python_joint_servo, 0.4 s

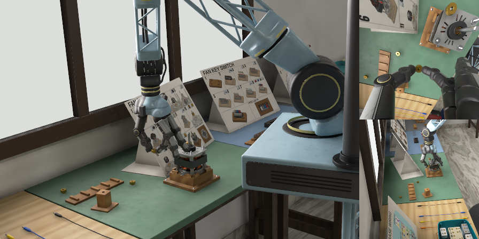R joints -18 44 -45 117 49 40 123, 613 -174 952, 1 0 -100, -100 4 -1, 14, tips 0 -20 175, 30 101 175, 0 16 177, -30 95 176. Torso joints 580. Base. Camera -184 1257 1524, 42 -86 -29, -90 -42 -6
arm.servo_j([-0.311, 0.761, -0.786, 2.037, 0.863, 0.704, 2.139])
arm.gripper.move(0.014)
arm.move_thumb(0.000, -0.020, 0.175)
arm.move_index(0.030, 0.101, 0.175)
arm.move_middle(0.000, 0.016, 0.177)
arm.move_ring(-0.030, 0.095, 0.176)
torso.move(0.580)
base.move(0.000, 0.000, 0.000)

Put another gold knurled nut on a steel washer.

arm.servo_j([-0.285, 0.653, -0.776, 2.102, 0.747, 0.682, 1.888])
arm.gripper.move(0.000)
arm.move_thumb(0.000, -0.012, 0.172)
arm.move_index(0.030, 0.107, 0.170)
arm.move_middle(0.000, 0.004, 0.173)
